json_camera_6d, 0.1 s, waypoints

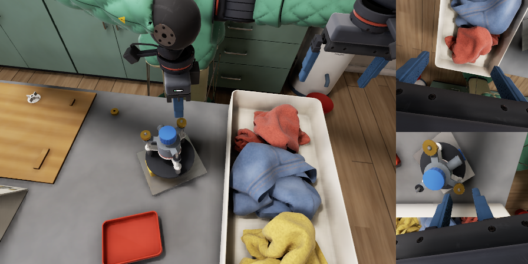R -46 -63 573, -4 56 83, -11 -82 56, 36. L 276 -111 502, -3 57 82, -99 -11 4, 110. Base. Camera 1470, 3 -57 -82
{"right": {"position": [-0.046, -0.063, 0.573], "rotation": [-0.993, 0.075, -0.094, -0.115, -0.822, 0.557], "gripper": 0.036}, "left": {"position": [0.276, -0.111, 0.502], "rotation": [-0.112, 0.814, -0.570, -0.993, -0.112, 0.035], "gripper": 0.110}, "base": [0.000, 0.000, 0.000]}

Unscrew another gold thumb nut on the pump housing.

{"right": {"position": [-0.040, -0.059, 0.572], "rotation": [-0.998, 0.023, -0.058, -0.052, -0.821, 0.568], "gripper": 0.036}, "left": {"position": [0.275, -0.111, 0.502], "rotation": [-0.113, 0.813, -0.571, -0.993, -0.112, 0.037], "gripper": 0.110}, "base": [0.000, 0.000, 0.000]}
